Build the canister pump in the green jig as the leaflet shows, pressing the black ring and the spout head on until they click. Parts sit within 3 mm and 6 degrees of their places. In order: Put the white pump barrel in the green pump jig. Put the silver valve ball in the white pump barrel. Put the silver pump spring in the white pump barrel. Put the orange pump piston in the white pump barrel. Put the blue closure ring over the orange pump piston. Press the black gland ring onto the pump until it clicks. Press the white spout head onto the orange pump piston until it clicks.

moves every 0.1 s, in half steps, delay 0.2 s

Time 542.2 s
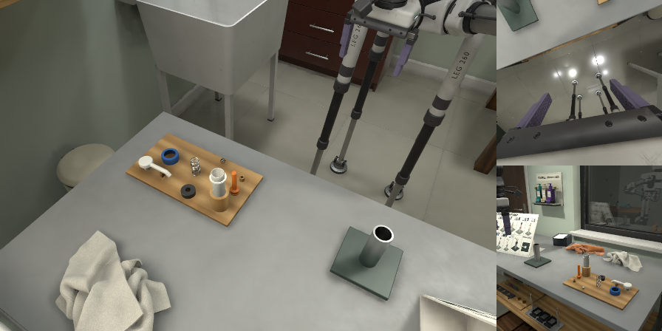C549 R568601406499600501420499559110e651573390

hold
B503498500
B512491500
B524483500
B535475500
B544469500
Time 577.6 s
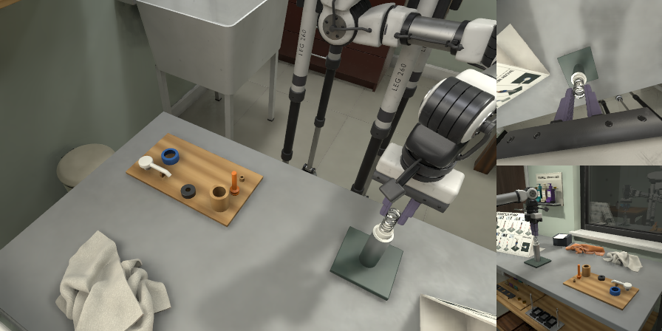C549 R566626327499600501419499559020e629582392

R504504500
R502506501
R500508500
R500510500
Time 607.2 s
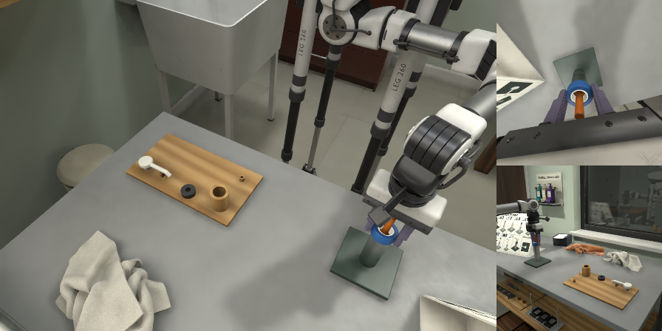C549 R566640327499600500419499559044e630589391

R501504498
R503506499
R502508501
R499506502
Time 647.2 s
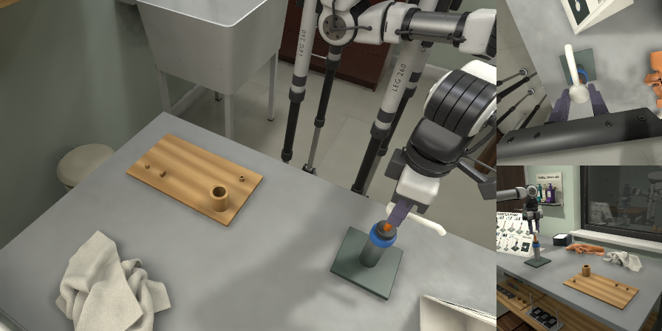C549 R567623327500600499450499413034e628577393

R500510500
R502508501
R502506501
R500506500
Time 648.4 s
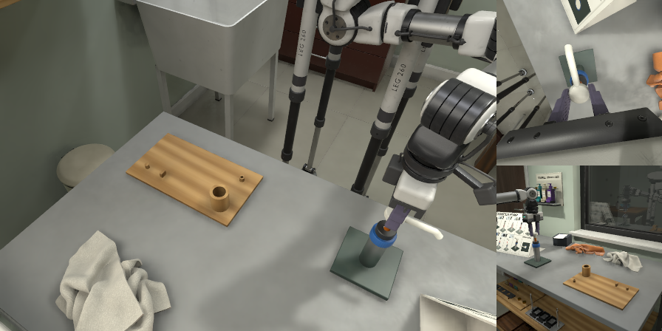C549 R567626327499600499451499413034e628578393

hold
hold
hold
hold
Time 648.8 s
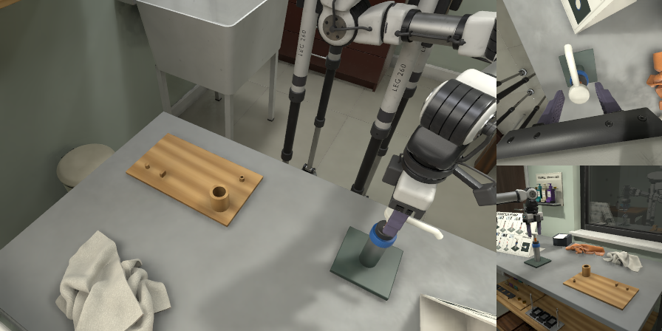C549 R567626327499600499451499413060e629578393

hold
hold
R500494500
R500486500
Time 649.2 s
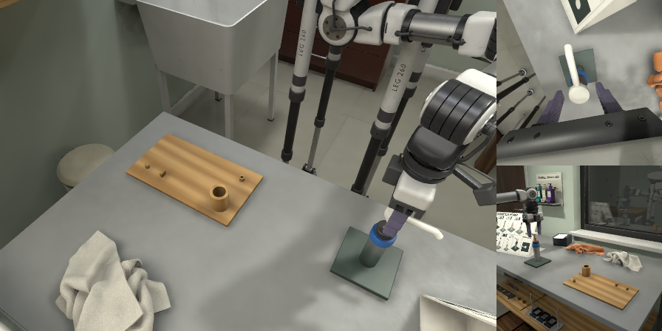C549 R567626327499600499451499413060e629578393

R500474500
R499464502
R496448503
R492438507
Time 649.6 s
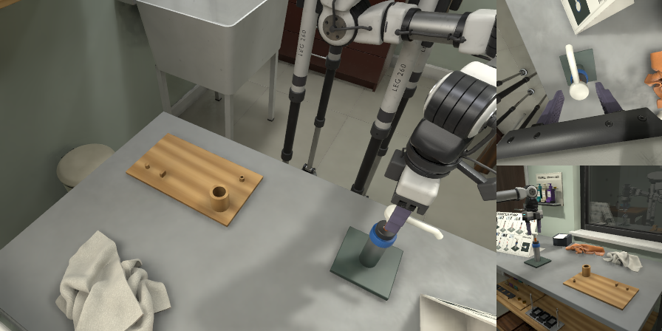C549 R567621327499600499451499413060e628576393

R483436525
R475442546
R468454556
R466468555
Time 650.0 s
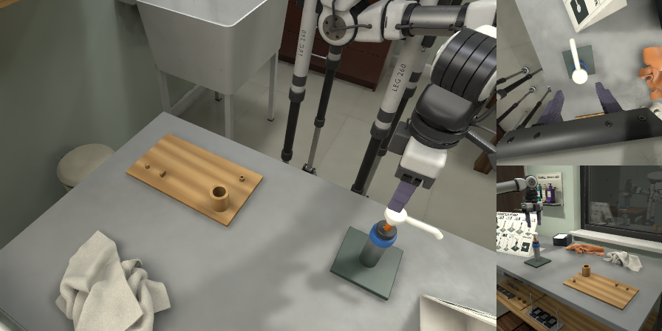C549 R564608332499600499451499413060e627569394

R471478546
R478482536
R485488526
R492494516
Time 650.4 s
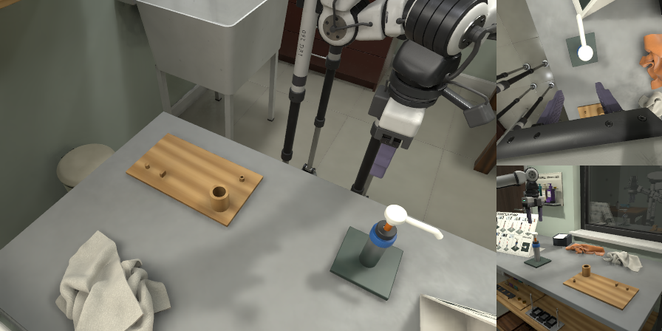C549 R558603342500600499450499413060e627565397

R496498507
hold
hold
hold
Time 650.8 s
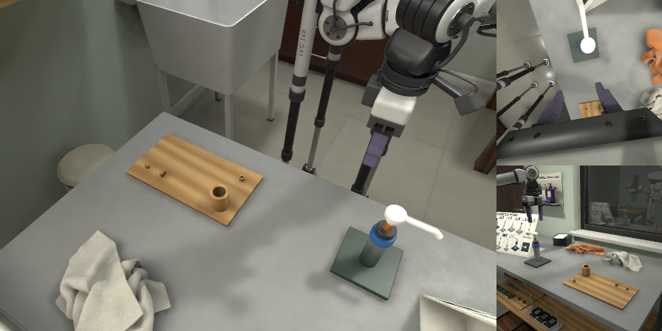C549 R557602344500600499451499413060e627565397

hold
hold
hold
hold
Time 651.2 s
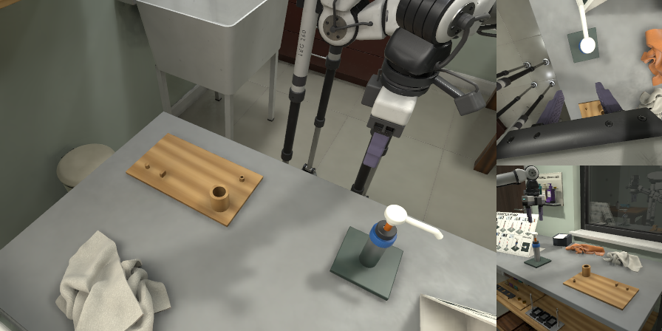C549 R557602344500600499451499413060e627565397

hold
hold
hold
hold
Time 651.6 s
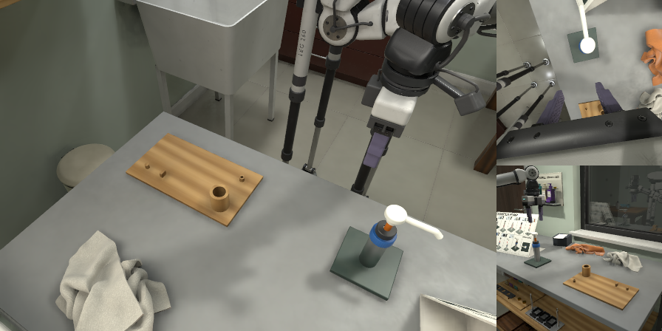C549 R557602344499600499451499413060e627565397

hold
hold
hold
hold
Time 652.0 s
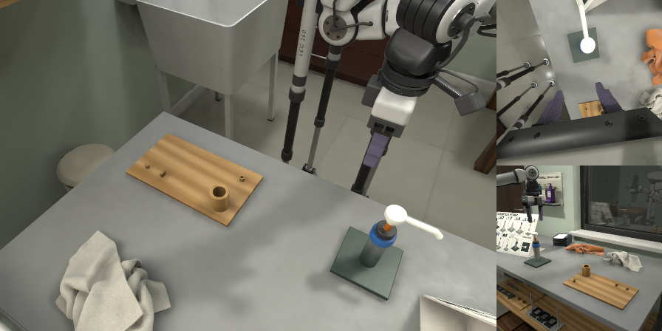C549 R557602344499600499451499413060e627565397

hold
hold
hold
hold
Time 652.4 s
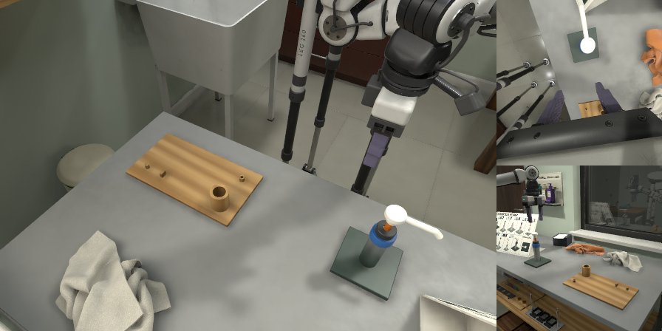C549 R557602344499600499451499413060e627565397

hold
hold
hold
hold
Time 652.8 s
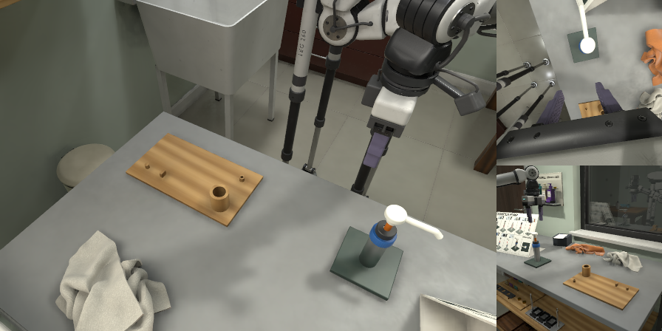C549 R557602344499600499451499413060e627565397

done
